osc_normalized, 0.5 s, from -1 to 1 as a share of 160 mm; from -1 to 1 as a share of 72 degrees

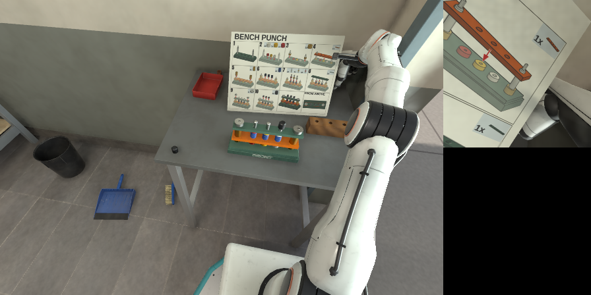R 923 -177 52, 13 0 -99, 99 -1 13, 29, tips 21 42 176, 34 92 178, 9 92 178, -14 57 94, -30 55 85. Base. Camera 18 170 597, 62 12 -78, 19 -98 0

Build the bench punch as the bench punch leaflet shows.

[0.024, 0.000, -0.007, 0.000, 0.000, 0.000, 0.57, 0.000, 0.000, 0.000, 0.000, 0.000, 0.000, 0.000, 0.000, 0.000, 0.000, 0.000, 0.000, 0.000, 0.000, 0.000, 0.000, 0.000, 0.000]
